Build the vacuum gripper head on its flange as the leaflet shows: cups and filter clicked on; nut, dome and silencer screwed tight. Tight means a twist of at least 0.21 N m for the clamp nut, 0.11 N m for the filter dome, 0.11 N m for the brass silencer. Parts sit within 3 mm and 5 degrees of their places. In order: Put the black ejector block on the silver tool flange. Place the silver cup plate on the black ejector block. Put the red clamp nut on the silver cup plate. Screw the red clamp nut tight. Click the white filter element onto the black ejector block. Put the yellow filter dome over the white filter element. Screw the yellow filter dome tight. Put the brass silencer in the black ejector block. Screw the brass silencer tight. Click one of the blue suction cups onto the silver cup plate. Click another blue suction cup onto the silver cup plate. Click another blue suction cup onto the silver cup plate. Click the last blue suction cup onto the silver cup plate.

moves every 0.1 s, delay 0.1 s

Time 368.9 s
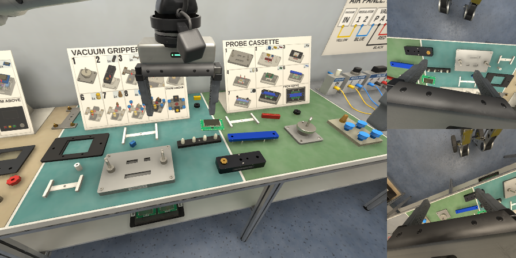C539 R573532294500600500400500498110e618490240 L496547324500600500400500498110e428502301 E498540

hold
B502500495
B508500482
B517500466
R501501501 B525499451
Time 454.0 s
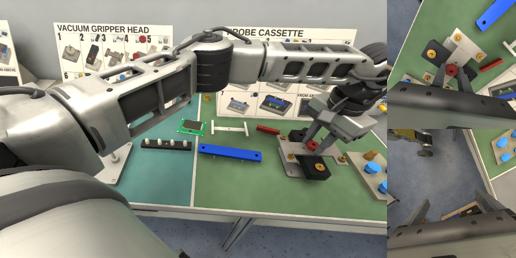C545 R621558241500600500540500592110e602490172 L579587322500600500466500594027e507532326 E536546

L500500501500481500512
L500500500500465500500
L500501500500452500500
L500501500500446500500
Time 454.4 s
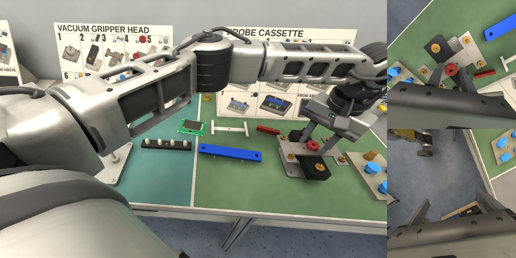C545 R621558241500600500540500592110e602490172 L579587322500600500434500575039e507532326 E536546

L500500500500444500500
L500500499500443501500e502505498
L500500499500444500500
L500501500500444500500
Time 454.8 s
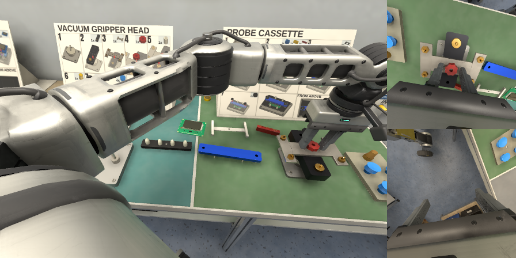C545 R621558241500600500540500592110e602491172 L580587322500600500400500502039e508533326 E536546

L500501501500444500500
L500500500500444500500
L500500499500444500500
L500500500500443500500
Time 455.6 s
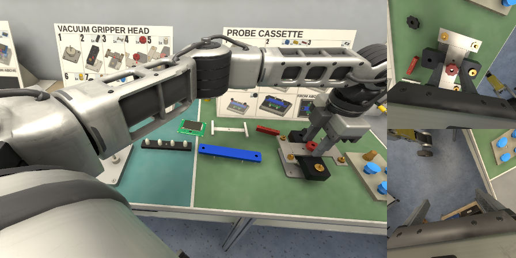C545 R621558241500600500540500592110e602491172 L580587323500600500508500400039e507535326 E536546

L500500499500444500500
L500500500500444500500
L500500500500444500500
L500500500500444500500
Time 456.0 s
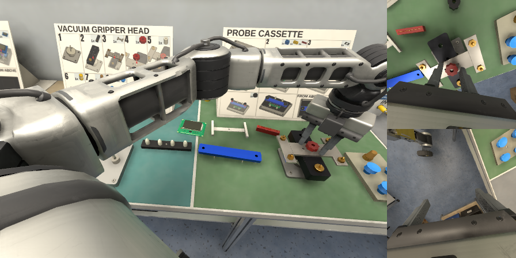C545 R621558241500600500540500592110e602491172 L579587323500600500579500439039e507536326 E536546

L501500500500444500500
L501500500500443500500
L500500500500446501500
L500500500500459501500
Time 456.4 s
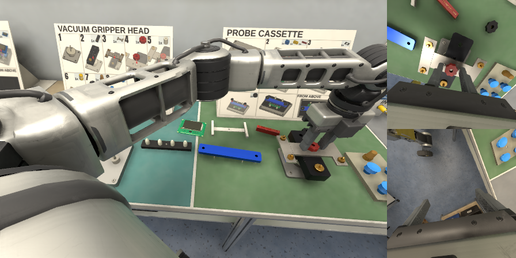C545 R621558241500600500540500592110e602491172 L580587323500600500598500517039e507536326 E536546

L500500500500475500461
L500501500500495500500
L501501500500514500500
L501501500500534500500
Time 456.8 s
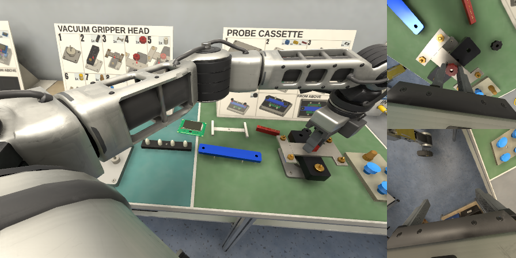C545 R621558241500600500540500592110e602491172 L580587323500600500591500542027e508537325 E536546

L501501500500549499500
L500501500500556500500
L500501500500556500500
L500501500500556500500
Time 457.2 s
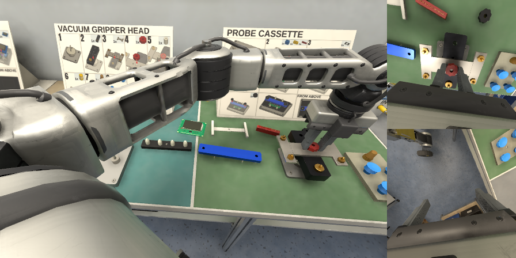C545 R621558241500600500540500592110e602491172 L580588322500600500596500473027e508536325 E536546

L500501500500556500500
L500501500499556500500
L500501500499556500500
L500501500500557500500
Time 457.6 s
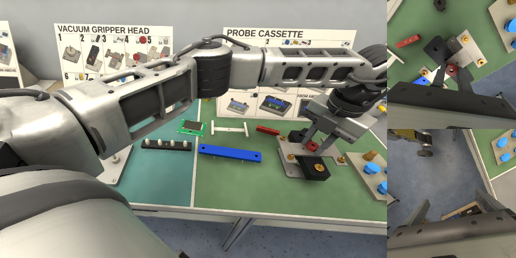C545 R621558241500600500540500592110e602491172 L580588322500600500545500411027e508535326 E536546

L500500501500557500500
L500500501500556500500
L500501500500556500500
L500501500500556500500
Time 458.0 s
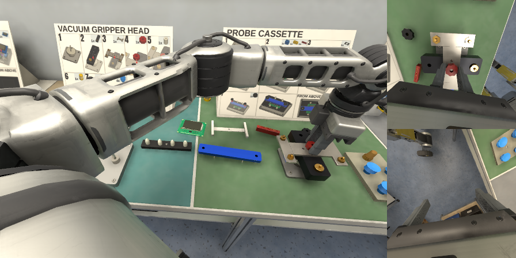C545 R621558241500600500540500592110e602491172 L580588322500600500464500407027e508534326 E536546

L500501500499556500500
L500501500499557500500
L500501500500557500500
L500501500500556500500
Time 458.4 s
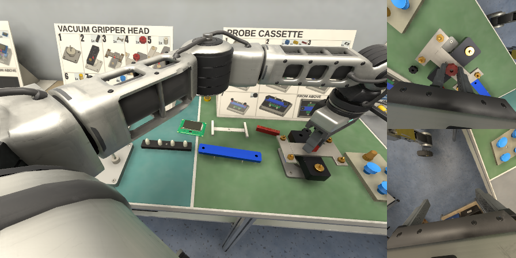C545 R621558241500600500540500592110e602491172 L580588322500600500407500464027e508533326 E536546

L500500500500556500500
L500500500500556500500
L500500501500556500500
L500500501500557500500
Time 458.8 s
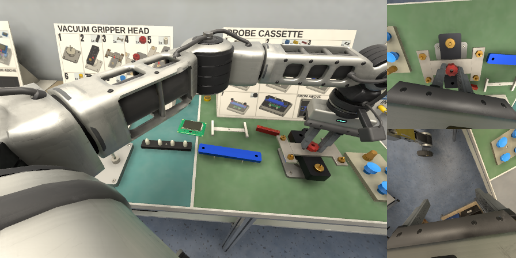C545 R621558241500600500540500592110e602491172 L580588322500600500411500545027e508533326 E536546

L500500501500554500500
L500500501500541500500
L499500501500525500515
L499500501500505500512e499504501
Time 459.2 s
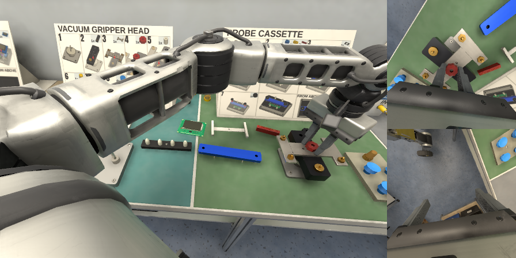C545 R621558241500600500540500592110e602491172 L580588322500600500459500591027e508532326 E536546

L500500500500486500500
L501500499500466500500
L501499499500452500500
L500500499500445500500
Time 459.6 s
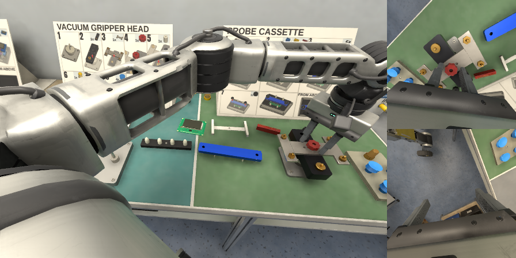C545 R621557241500600500540500592110e602490172 L579586323500600500434500575039e507532326 E536546

L500500500500444500500
L500500500500444500500
L500500500500444500500
L500500499500444500500
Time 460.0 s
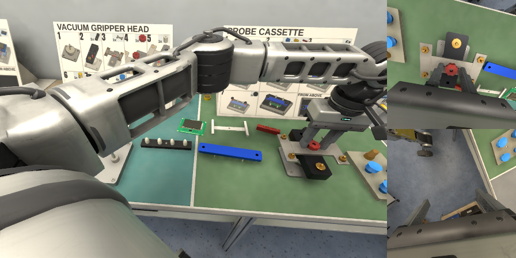C545 R621557241500600500540500592110e602490172 L579586323500600500400500502039e508532326 E536546

L501500500500444500500
L501500500500444500500
L500500500500443500500
L500500500500444500500
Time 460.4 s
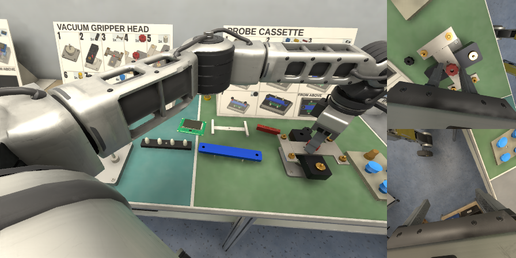C545 R621557241500600500540500592110e602490172 L580586322500600500431499427039e508532325 E536546

L499501500500444500500
L500501500500444500500
L500500501500444500500e499505500
L500500500501444500500
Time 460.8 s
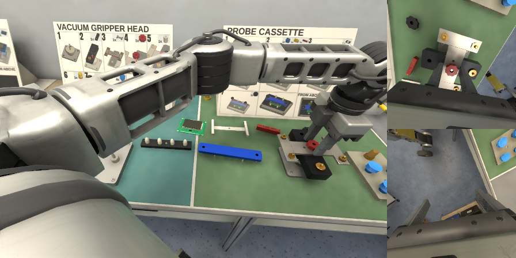C545 R621557241500600500540500592110e602490172 L580586323500600499508499400039e508533326 E536546

L499500500501443500500
L500500500500443500500
L500500500500444500500
L500500500500444500500
